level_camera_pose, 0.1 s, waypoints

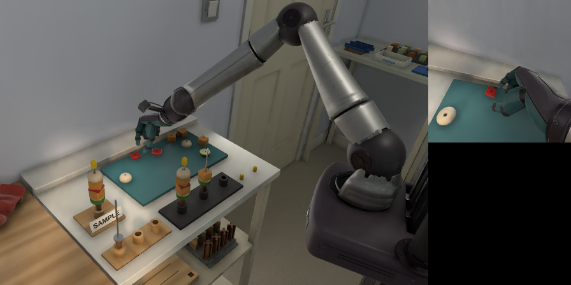R -167 652 943, -25 95 -18, -56 1 83, 22, tips 15 21 124, 15 73 125, 6 43 74, -10 40 66, -21 39 59. Camera 710, 5 55 83, 100 -9 0
R458663486475595482444501583022t500500500i500500500m500500500r500500500l500500500

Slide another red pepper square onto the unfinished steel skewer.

R453665487474595482444500583022t499500500i500499500m500500499r500501499
